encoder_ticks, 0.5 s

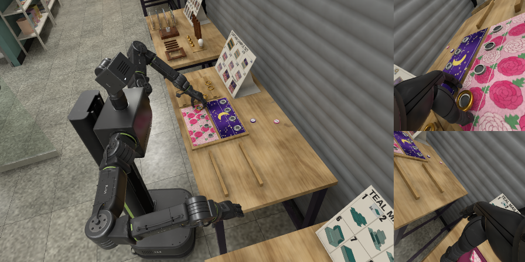R joints 116 88 -107 100 107 -65 -25, 470 -420 198, 0 0 -100, 82 57 0, 81, tips 13 -10 103, 18 89 104, 3 89 105, -11 90 102, -24 88 86. L joints 45 112 -84 129 58 -15 26, 327 412 24, 2 -1 -100, -97 24 -2, 54, tips 13 -5 105, 20 -72 105, 6 -72 105, -8 -34 53, -18 -33 48. Torso joints 695. Base. Camera 499 -860 1065, -12 71 -70, 99 4 -13
3371,3050,829,3184,3269,1312,1765,81,13,-10,103,18,89,104,3,89,105,-11,90,102,-24,88,86,2562,3318,1088,3511,2705,1882,2348,54,13,-5,105,20,-72,105,6,-72,105,-8,-34,53,-18,-33,48,695,0,0,2048

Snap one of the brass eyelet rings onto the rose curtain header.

3370,3050,828,3183,3269,1313,1764,81,13,-10,103,18,89,104,3,89,105,-11,90,102,-24,88,86,2553,3322,1097,3512,2719,1884,2338,41,12,-14,105,20,-64,105,6,-64,105,-8,-34,55,-18,-33,50,695,0,0,2048
